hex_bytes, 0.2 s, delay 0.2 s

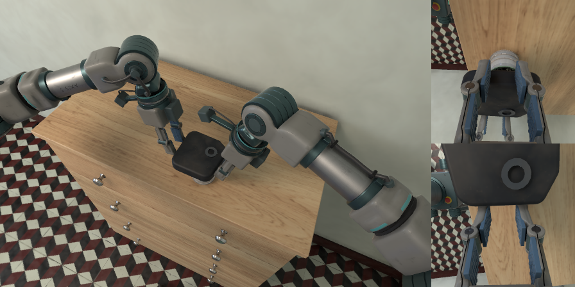R 54 510 310, -22 97 13, 51 0 86, 30. L -66 511 375, 24 97 -11, 41 0 91, 30. Base. Camera 614, 5 80 59, 100 -6 0

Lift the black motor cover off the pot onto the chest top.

7F683C7F1800800800B107EB839800800800800B15800800800
